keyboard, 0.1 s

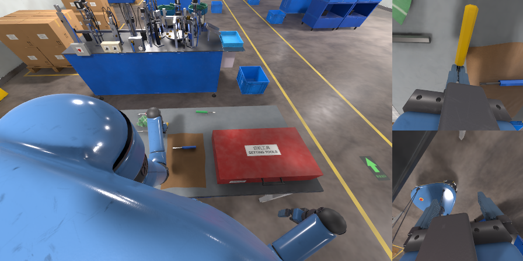R 464 773 5, 0 100 0, 85 0 -53, 94. L -234 760 487, 0 100 0, 98 0 -19, 7. Base. Head 32 55. Camera 1610, 0 82 57, 100 0 0

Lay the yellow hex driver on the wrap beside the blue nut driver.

L> d4 s3 e4 x2
